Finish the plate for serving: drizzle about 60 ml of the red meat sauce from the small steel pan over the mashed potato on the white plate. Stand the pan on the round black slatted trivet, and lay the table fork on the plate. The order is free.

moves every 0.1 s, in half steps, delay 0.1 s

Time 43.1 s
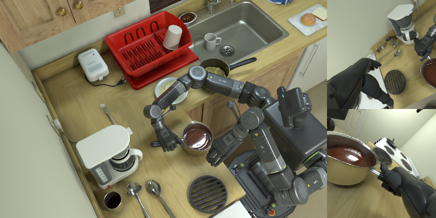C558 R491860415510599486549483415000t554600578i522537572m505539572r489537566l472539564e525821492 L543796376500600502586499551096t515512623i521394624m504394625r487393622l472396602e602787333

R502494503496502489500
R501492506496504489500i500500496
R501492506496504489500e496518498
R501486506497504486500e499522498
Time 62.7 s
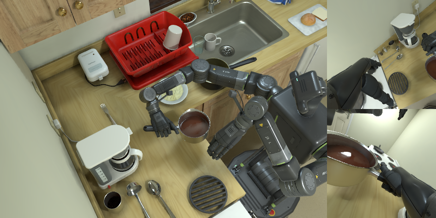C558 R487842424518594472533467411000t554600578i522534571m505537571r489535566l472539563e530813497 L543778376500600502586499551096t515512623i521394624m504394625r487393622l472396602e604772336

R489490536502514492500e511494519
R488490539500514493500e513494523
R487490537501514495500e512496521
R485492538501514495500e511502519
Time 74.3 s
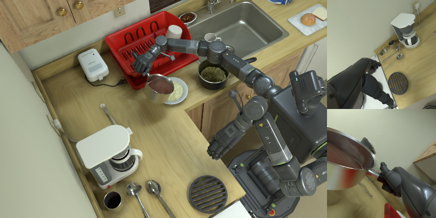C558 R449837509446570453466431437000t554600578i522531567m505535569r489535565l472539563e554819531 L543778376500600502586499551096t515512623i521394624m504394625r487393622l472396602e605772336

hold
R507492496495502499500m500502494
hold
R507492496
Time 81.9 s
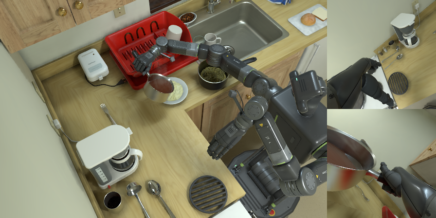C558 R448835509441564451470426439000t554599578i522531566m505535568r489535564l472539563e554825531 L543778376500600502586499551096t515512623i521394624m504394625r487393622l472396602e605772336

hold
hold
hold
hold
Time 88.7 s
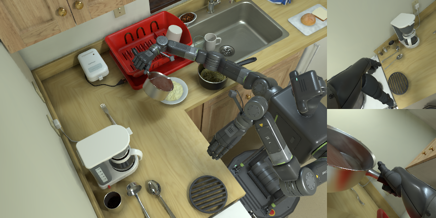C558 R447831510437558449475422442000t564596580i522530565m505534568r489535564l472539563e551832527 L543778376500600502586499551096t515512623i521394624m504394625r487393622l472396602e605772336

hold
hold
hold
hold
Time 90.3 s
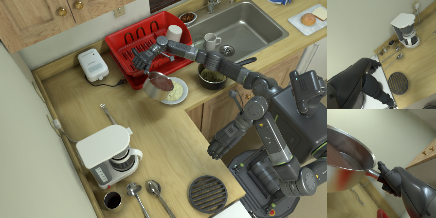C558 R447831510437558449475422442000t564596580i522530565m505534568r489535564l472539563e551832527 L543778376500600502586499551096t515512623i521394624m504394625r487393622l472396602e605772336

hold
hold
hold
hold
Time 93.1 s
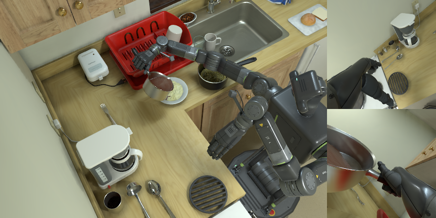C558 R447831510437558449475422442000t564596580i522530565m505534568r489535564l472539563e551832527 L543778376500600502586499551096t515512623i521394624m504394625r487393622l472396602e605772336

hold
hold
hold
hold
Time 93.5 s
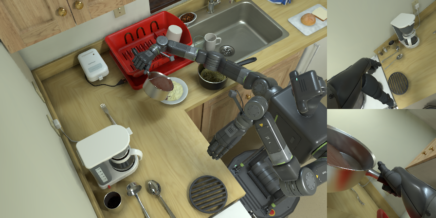C558 R447831510437558449475422442000t564596580i522530565m505534568r489535564l472539563e551832527 L543778376500600502586499551096t515512623i521394624m504394625r487393622l472396602e605772336

hold
hold
hold
hold
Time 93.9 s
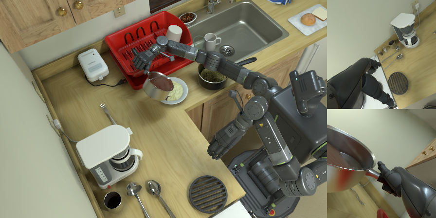C558 R447831510437558449475422442000t564596580i522530565m505534568r489535564l472539563e551832527 L543778376500600502586499551096t515512623i521394624m504394625r487393622l472396602e605772336

hold
hold
hold
hold
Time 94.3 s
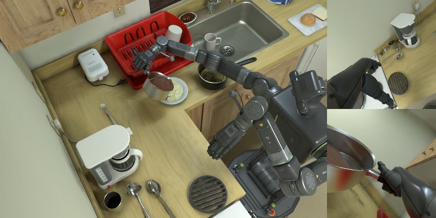C558 R447831510437558449475422442000t564596580i522530565m505534568r489535564l472539563e551832527 L543778376500600502586499551096t515512623i521394624m504394625r487393622l472396602e605772336

hold
hold
hold
hold
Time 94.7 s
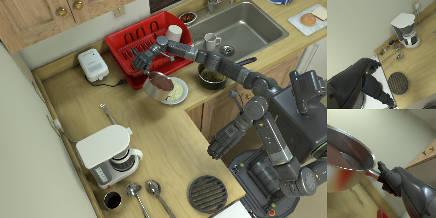C558 R447831510437558449475422442000t564596580i522530565m505534568r489535564l472539563e551832527 L543778376500600502586499551096t515512623i521394624m504394625r487393622l472396602e605772336

hold
hold
hold
hold
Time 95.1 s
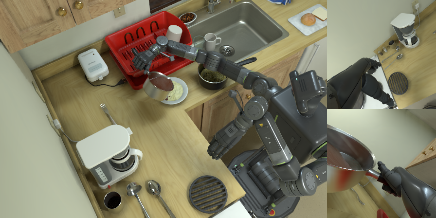C558 R447831510437558449475422442000t564596580i522530565m505534568r489535564l472539563e551832527 L543778376500600502586499551096t515512623i521394624m504394625r487393622l472396602e605772336

hold
hold
hold
hold
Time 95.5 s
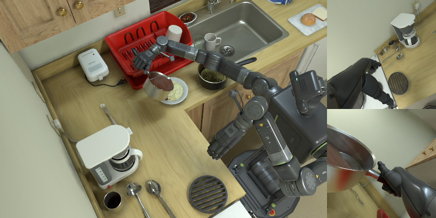C558 R447831510437558449475422442000t564596580i522530565m505534568r489535564l472539563e551832527 L543778376500600502586499551096t515512623i521394624m504394625r487393622l472396602e605772336

hold
hold
hold
hold
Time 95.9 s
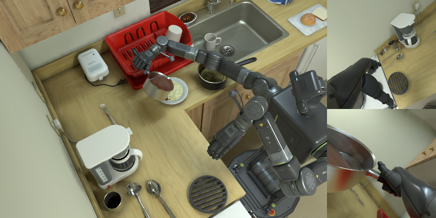C558 R447831510437558449475422442000t564596580i522530565m505534568r489535564l472539563e551832527 L543778376500600502586499551096t515512623i521394624m504394625r487393622l472396602e605772336

hold
hold
hold
hold
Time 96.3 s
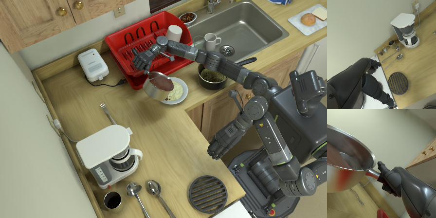C558 R447831510437558449475422442000t564596580i522530565m505534568r489535564l472539563e551832527 L543778376500600502586499551096t515512623i521394624m504394625r487393622l472396602e605772336

hold
hold
hold
hold
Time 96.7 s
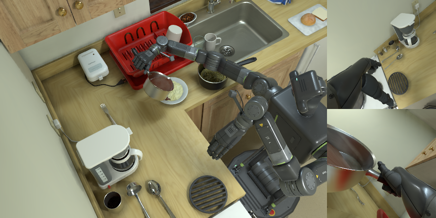C558 R447831510437558449475422442000t564596580i522530565m505534568r489535564l472539563e551832527 L543778376500600502586499551096t515512623i521394624m504394625r487393622l472396602e605772336

hold
hold
hold
hold
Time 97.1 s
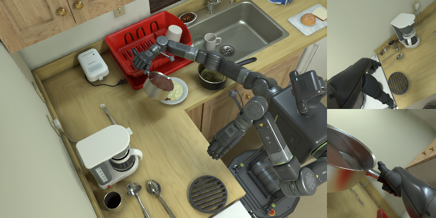C558 R447831510437558449475422442000t564596580i522530565m505534568r489535564l472539563e551832527 L543778376500600502586499551096t515512623i521394624m504394625r487393622l472396602e605772336

hold
hold
hold
hold
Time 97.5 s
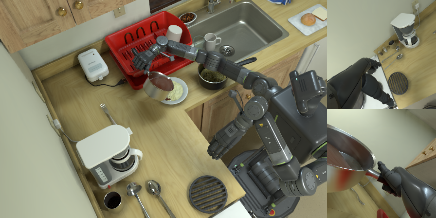C558 R447831510437558449475422442000t564596580i522530565m505534568r489535564l472539563e551832527 L543778376500600502586499551096t515512623i521394624m504394625r487393622l472396602e605772336

hold
hold
hold
hold
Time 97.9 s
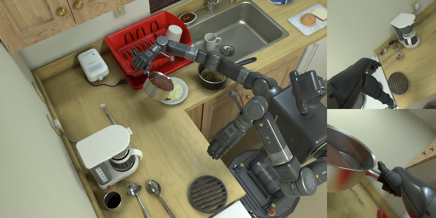C558 R447831510437558449475422442000t564596580i522530565m505534568r489535564l472539563e551832527 L543778376500600502586499551096t515512623i521394624m504394625r487393622l472396602e605772336

hold
hold
hold
hold
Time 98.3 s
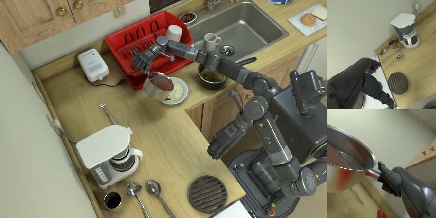C558 R447831510437558449475422442000t564596580i522530565m505534568r489535564l472539563e551832527 L543778376500600502586499551096t515512623i521394624m504394625r487393622l472396602e605772336

hold
hold
hold
hold
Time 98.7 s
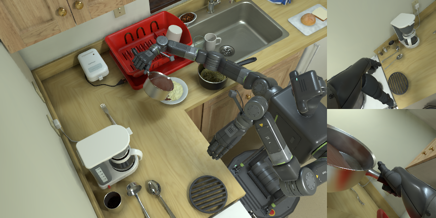C558 R447831510437558449475422442000t564596580i522530565m505534568r489535564l472539563e551832527 L543778376500600502586499551096t515512623i521394624m504394625r487393622l472396602e605772336

hold
hold
hold
hold
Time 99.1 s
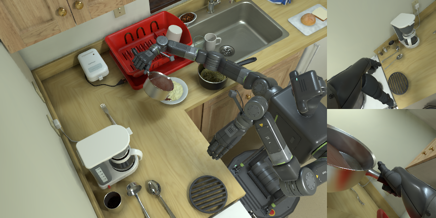C558 R447831510437558449475422442000t564596580i522530565m505534568r489535564l472539563e551832527 L543778376500600502586499551096t515512623i521394624m504394625r487393622l472396602e605772336

hold
hold
hold
hold
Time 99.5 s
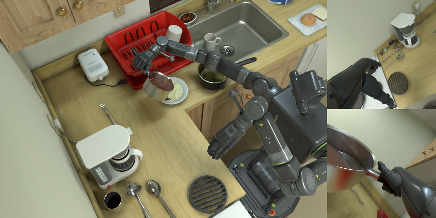C558 R447831510437558449475422442000t564596580i522530565m505534568r489535564l472539563e551832527 L543778376500600502586499551096t515512623i521394624m504394625r487393622l472396602e605772336

hold
hold
hold
hold
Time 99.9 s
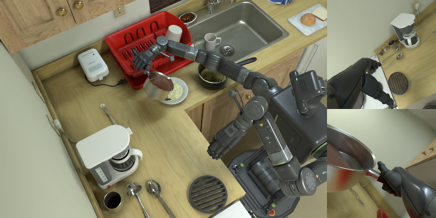C558 R447831510437558449475422442000t564596580i522530565m505534568r489535564l472539563e551832527 L543778376500600502586499551096t515512623i521394624m504394625r487393622l472396602e605772336

hold
hold
hold
hold
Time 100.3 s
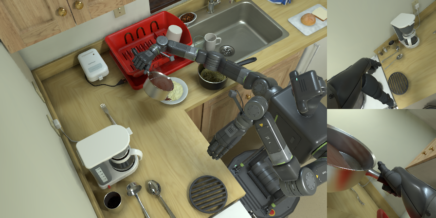C558 R447831510437558449475422442000t564596580i522530565m505534568r489535564l472539563e551832527 L543778376500600502586499551096t515512623i521394624m504394625r487393622l472396602e605772336

hold
hold
hold
hold
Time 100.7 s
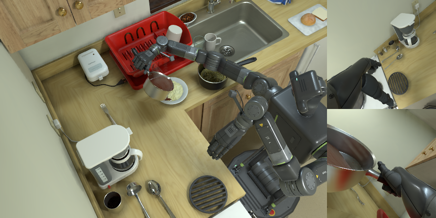C558 R447831510437558449475422442000t564596580i522530565m505534568r489535564l472539563e551832527 L543778376500600502586499551096t515512623i521394624m504394625r487393622l472396602e605772336

hold
hold
hold
hold
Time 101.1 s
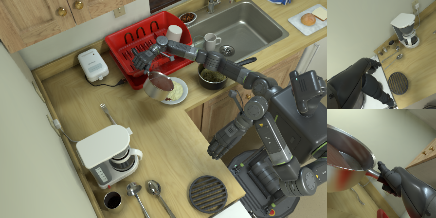C558 R447831510437558449475422442000t564596580i522530565m505534568r489535564l472539563e551832527 L543778376500600502586499551096t515512623i521394624m504394625r487393622l472396602e605772336

hold
hold
hold
hold
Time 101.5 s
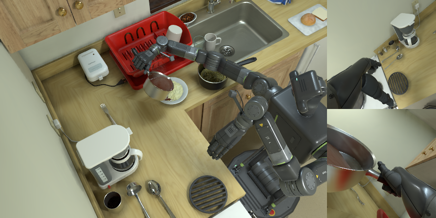C558 R447831510437558449475422442000t564596580i522530565m505534568r489535564l472539563e551832527 L543778376500600502586499551096t515512623i521394624m504394625r487393622l472396602e605772336

hold
hold
hold
hold
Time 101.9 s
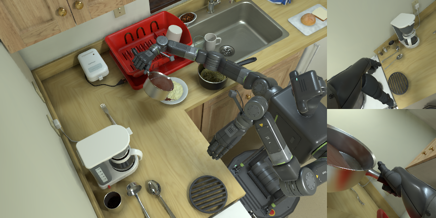C558 R447831510437558449475422442000t564596580i522530565m505534568r489535564l472539563e551832527 L543778376500600502586499551096t515512623i521394624m504394625r487393622l472396602e605772336

hold
hold
hold
hold
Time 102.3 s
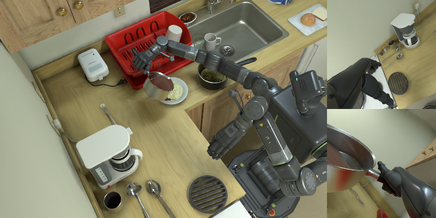C558 R447831510437558449475422442000t564596580i522530565m505534568r489535564l472539563e551832527 L543778376500600502586499551096t515512623i521394624m504394625r487393622l472396602e605772336

hold
hold
hold
hold
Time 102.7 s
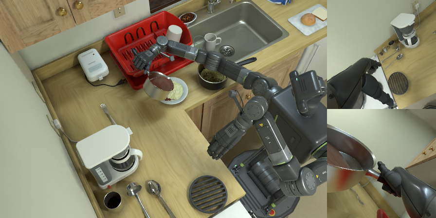C558 R447831510437558449475422442000t564596580i522530565m505534568r489535564l472539563e551832527 L543778376500600502586499551096t515512623i521394624m504394625r487393622l472396602e605772336

hold
hold
hold
hold
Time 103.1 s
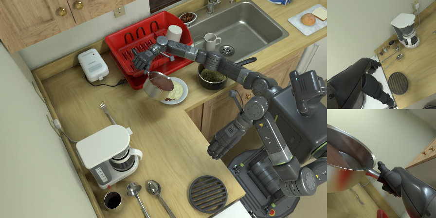C558 R447831510437558449475422442000t564596580i522530565m505534568r489535564l472539563e551832527 L543778376500600502586499551096t515512623i521394624m504394625r487393622l472396602e605772336

hold
hold
hold
hold
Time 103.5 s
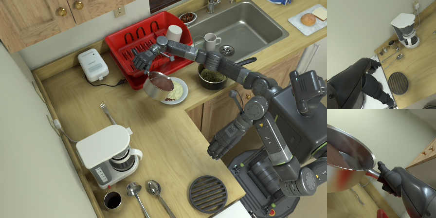C558 R447831510437558449475422442000t564596580i522530565m505534568r489535564l472539563e551832527 L543778376500600502586499551096t515512623i521394624m504394625r487393622l472396602e605772336

hold
hold
hold
hold
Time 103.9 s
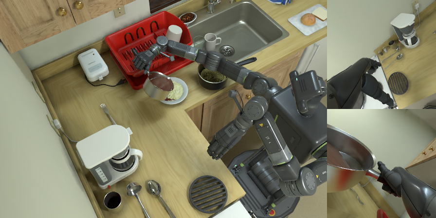C558 R447831510437558449475422442000t564596580i522530565m505534568r489535564l472539563e551832527 L543778376500600502586499551096t515512623i521394624m504394625r487393622l472396602e605772336

hold
hold
hold
hold
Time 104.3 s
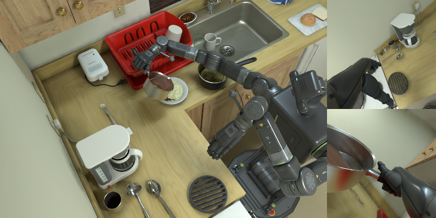C558 R447831510437558449475422442000t564596580i522530565m505534568r489535564l472539563e551832527 L543778376500600502586499551096t515512623i521394624m504394625r487393622l472396602e605772336

hold
hold
hold
hold
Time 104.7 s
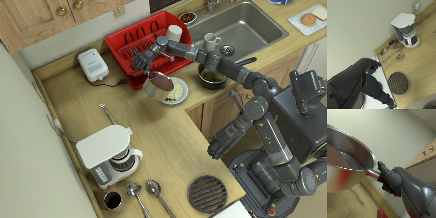C558 R447831510437558449475422442000t564596580i522530565m505534568r489535564l472539563e551832527 L543778376500600502586499551096t515512623i521394624m504394625r487393622l472396602e605772336

hold
hold
hold
hold
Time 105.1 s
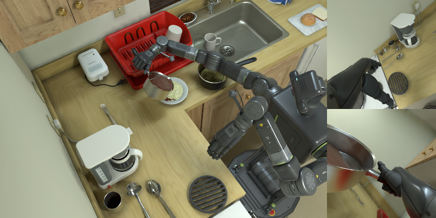C558 R447831510437558449475422442000t564596580i522530565m505534568r489535564l472539563e551832527 L543778376500600502586499551096t515512623i521394624m504394625r487393622l472396602e605772336

R509492499
R511492498497498495500e494508490
R511492498497496495500e491506489
R511494496e494502494
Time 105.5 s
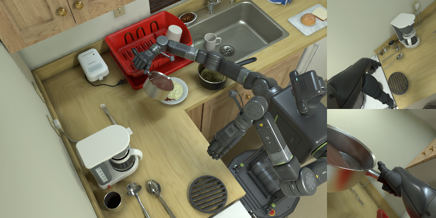C558 R448831510437558449476422442000t564596580i522530565m505534568r489535564l472539563e551833526 L543778376500600501586499551096t515512623i521394624m504394625r487393622l472396602e605772336

R512494497496496493500e495494496
R512490497e495494496
R513492499496496493500e494494494
R512492497496496493500e495494496
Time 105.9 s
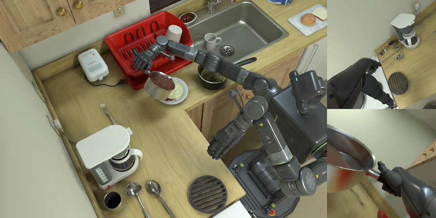C558 R448831510438558447477422441000t564595580i522530565m505534568r489535564l472539563e550833525 L543778376500600501586499551096t515512623i521394624m504394625r487393622l472396602e605772336

R512492497497494495500e494490494
R512492497e495494496
R513490499497496495500e498492497
R515492498496496493500
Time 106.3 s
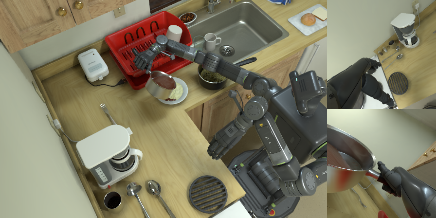C558 R449831509440558445479422441000t564595580i522530565m505534568r489535564l472539563e550832525 L543778376500600502586499551096t515512623i521394624m504394625r487393622l472396602e605772336

R513492499496496493500
R511492496496496493500
R510492494
R511494496499498494500
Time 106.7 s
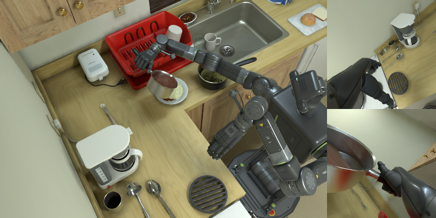C558 R451831509442558443481422441000t564595580i522530565m505534568r489535564l472539563e549831524 L543778376500600501586499551096t515512623i521394624m504394625r487393622l472396602e605772336

hold
R511492498497498495500
hold
hold
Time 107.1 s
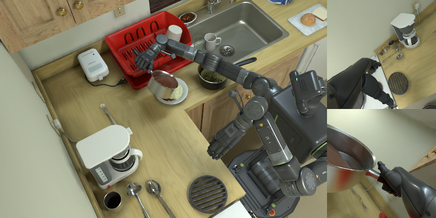C558 R451831509442558443482422440000t564595580i522530565m505534568r489535564l472539563e549831524 L543778376500600502586499551096t515512623i521394624m504394625r487393622l472396602e605772336

hold
hold
hold
hold
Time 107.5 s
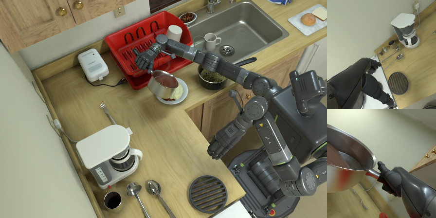C558 R451831509442558442482422440000t564595580i522530565m505534568r489535564l472539563e549831524 L543778376500600502586499551096t515512623i521394624m504394625r487393622l472396602e605772336

hold
hold
hold
hold
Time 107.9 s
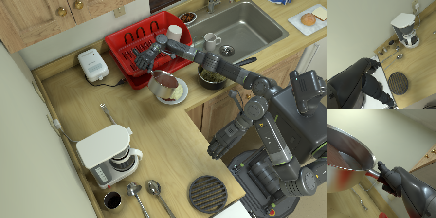C558 R451831509442558442482422440000t564595580i522530565m505534568r489535564l472539563e549831524 L543778376500600502586499551096t515512623i521394624m504394625r487393622l472396602e605772336

hold
hold
hold
hold
